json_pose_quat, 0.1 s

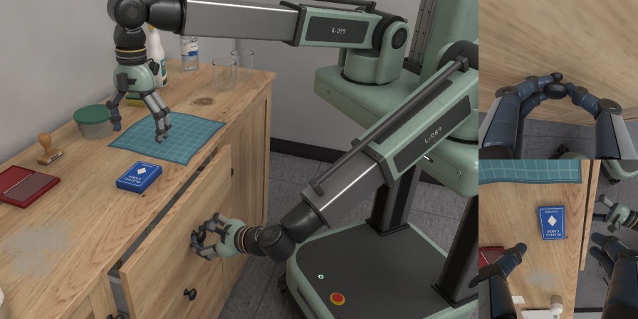R 724 -75 359, 6 6 -100, -72 70 0, 94, tips 0 -56 146, 12 55 146, -12 55 147. L 627 2 81, 43 -79 -44, -61 -61 50, 14, tips 0 17 144, 12 -14 143, -12 -15 145. Camera 823 729 788, -32 -77 -55, -92 39 -1
{"right": {"position": [0.724, -0.075, 0.359], "rotation": [0.041, -0.388, 0.921, 0.016], "gripper": 0.094, "thumb": [0.000, -0.056, 0.146], "index": [0.012, 0.055, 0.146], "middle": [-0.012, 0.055, 0.147]}, "left": {"position": [0.627, 0.002, 0.081], "rotation": [0.392, 0.823, -0.202, 0.358], "gripper": 0.014, "thumb": [0.000, 0.017, 0.144], "index": [0.012, -0.014, 0.143], "middle": [-0.012, -0.015, 0.145]}}

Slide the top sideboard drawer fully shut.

{"right": {"position": [0.724, -0.076, 0.359], "gripper": 0.095, "thumb": [0.000, -0.057, 0.145], "middle": [-0.012, 0.056, 0.147]}, "left": {"position": [0.647, -0.016, 0.085], "rotation": [0.393, 0.821, -0.203, 0.361], "gripper": 0.000, "thumb": [0.000, -0.011, 0.128], "index": [0.012, 0.001, 0.139], "middle": [-0.012, 0.004, 0.137]}}
